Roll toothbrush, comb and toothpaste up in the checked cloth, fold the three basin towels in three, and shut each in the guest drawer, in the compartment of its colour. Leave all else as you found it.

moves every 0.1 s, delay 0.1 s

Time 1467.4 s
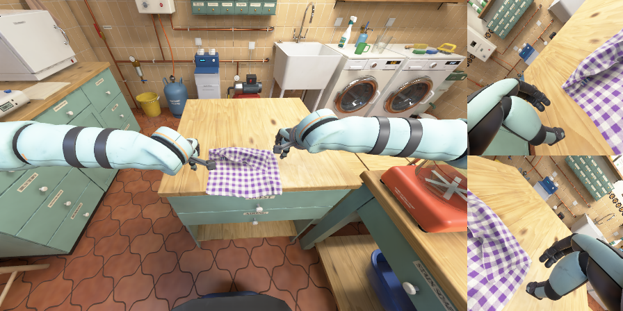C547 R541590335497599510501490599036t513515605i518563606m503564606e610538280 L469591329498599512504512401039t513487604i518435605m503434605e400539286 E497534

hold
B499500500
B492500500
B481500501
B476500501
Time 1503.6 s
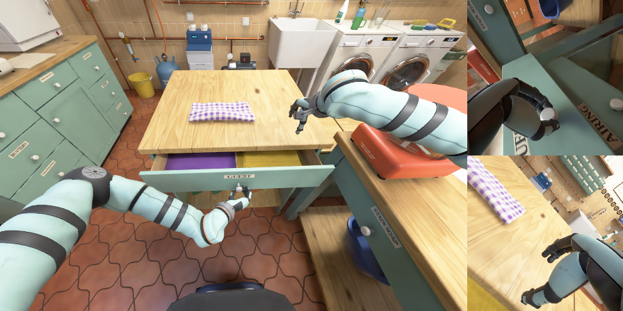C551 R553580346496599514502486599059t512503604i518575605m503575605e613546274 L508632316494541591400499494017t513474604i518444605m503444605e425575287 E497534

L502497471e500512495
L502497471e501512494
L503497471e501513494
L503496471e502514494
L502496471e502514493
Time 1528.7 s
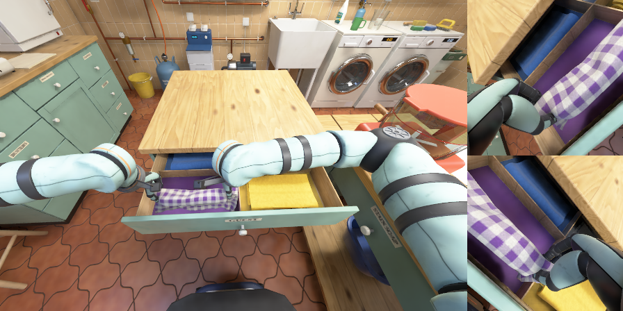C551 R499609298499594465501535594001t514534603i518547604m503548604e574556296 L442610299500593464504464407000t514465603i518453605m504453604e378550260 E497534

R500514498 L501514499499500500500
R501514498 L502514499
R502514498 L502513500
R501508498 L501508499500500500500
hold
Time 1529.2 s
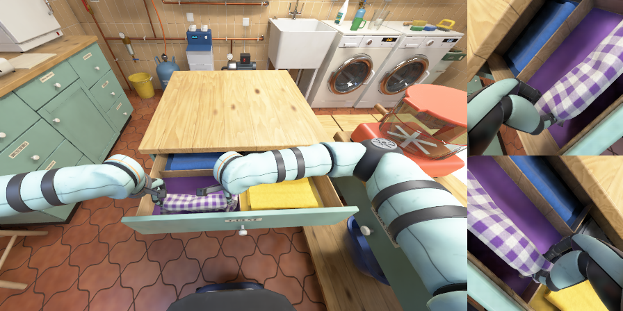C551 R499618298499593464501536593001t514534603i518547604m503548604e574562295 L442619299500593462504462407000t514465603i518453605m504453604e378556261 E497534

R501498499 L501498499
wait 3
L501498500
R501498500
L501498500
hold
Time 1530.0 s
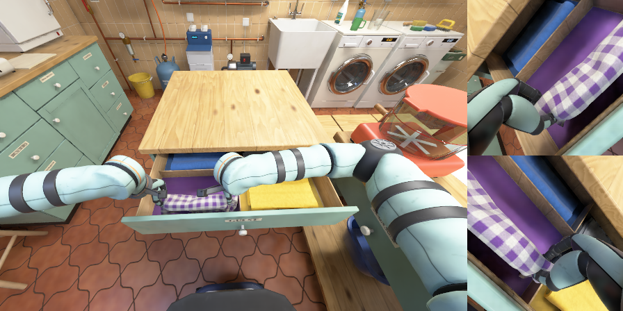C551 R499618298499593465501536593001t514534603i518547604m503548604e574563295 L442619299500593462504462407000t514465603i518453605m504453604e379556261 E497534

hold
hold
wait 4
R499502500 L500501499
R498506500 L498505500
R497507500 L497506500
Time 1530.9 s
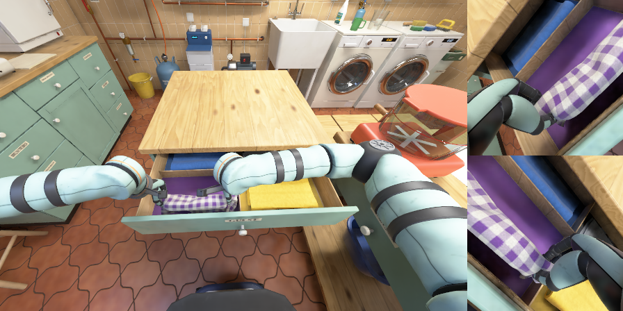C551 R499619298499593464501536593001t514534603i518547604m503548604e574563295 L442620299500593462504462407000t514465603i518453605m504453604e378557261 E497534

R497507500 L497506500
R499507502 L498506502
R500507505 L499506505
R501507506 L500507506
R501507505 L501508505
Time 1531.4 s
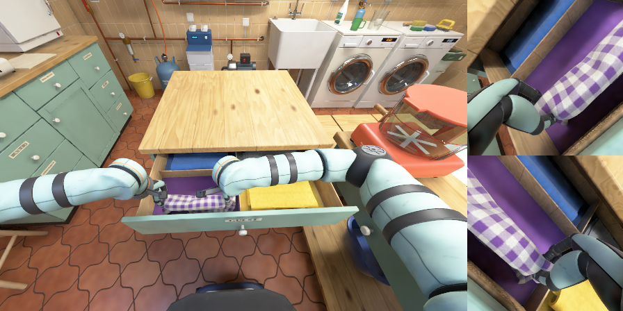C551 R497624300499593464501536593001t514534603i518547604m503548604e572567294 L440625301500593462504462407000t514465603i518453605m504453604e379559260 E497534

R501508505 L501508505
R501508504 L501507505
R500507505 L500506507
R500506507 L500505508
R500506507 L500505508
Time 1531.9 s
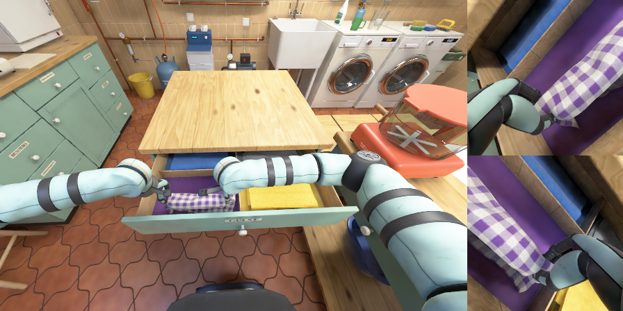C551 R497629304499593464501536593001t514534603i518547604m503548604e572570293 L440630305500593462504462407000t514465603i518453605m504453604e380563262 E497534

R500506507 L500506508
R500506508 L501506508
R499506508 L501506507
R499504507 L500505506
R501502506 L500503506
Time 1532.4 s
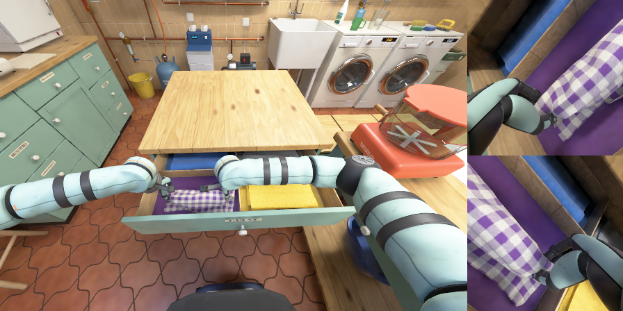C551 R497633308499593464501536593001t514534603i518547604m503548604e570573293 L440634310500593462504462408000t514465603i518453605m504453604e382566263 E497534

R501502506 L500502506
R500503506 L500502506
R500503506 L500503506
R501502506 L500503505
L500501502
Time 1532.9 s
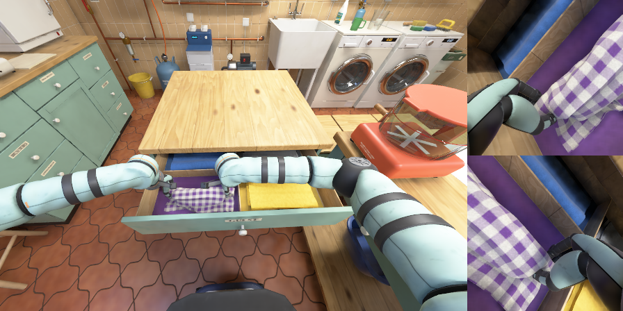C551 R497635312499593464501536593001t514534603i518547604m503548604e569574292 L440636314500593462504462407000t513465603i518453605m504453604e384568265 E497534

R500499500 L501499500
hold
hold
hold
hold
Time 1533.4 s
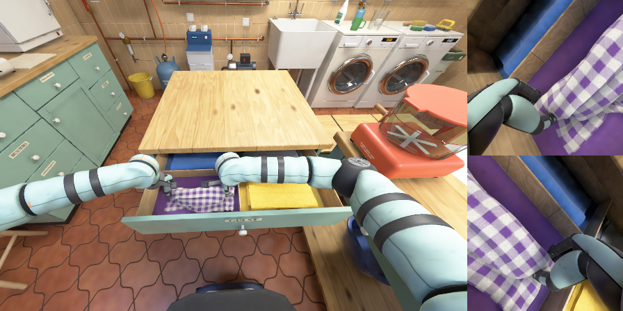C551 R497636313499593464501536593001t514534603i518547604m503548604e569574292 L440637314500593462504462407000t513465603i518453605m504453604e384568265 E497534

hold
hold
R501499499t500511496i499492497 Lt501489496i499509497
R502499499t500504499i499497499m501500500 Lt500497499i499504499m500500499
Rt499495501i499503501m500503501 Lt499506501i499497500m500496500
R501498498t499493501i500505501m500504501 L501498498501500500500t499508502i499496500m500496501
